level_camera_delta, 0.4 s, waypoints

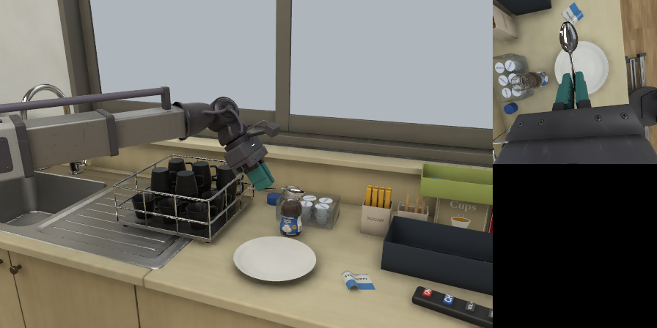R 35 356 901, 53 82 -22, -40 2 -91, 7. Camera 565, -1 33 95, 100 2 0

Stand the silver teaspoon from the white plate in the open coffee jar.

R511501525536527490493
